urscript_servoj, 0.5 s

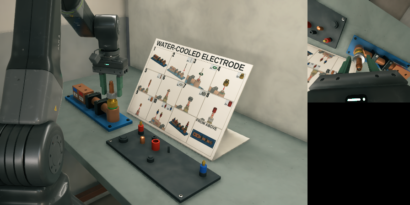R joints -38 41 81 0 58 -164, 512 274 121, 0 0 -100, -38 93 0, 47. Torso joints 489. Base. Camera -155 -508 555, 68 60 -42, 66 -75 0
servoj([-0.6686, 0.7132, 1.4121, -0.0025, 1.0174, -2.8589])
rq_move(145)
set_torso([0.489])
set_base([0.000, 0.000, 0.0000])

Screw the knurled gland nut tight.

servoj([-0.6686, 0.7146, 1.4093, -0.0023, 1.0218, -2.8618])
rq_move(196)
set_base([0.000, 0.000, 0.0001])
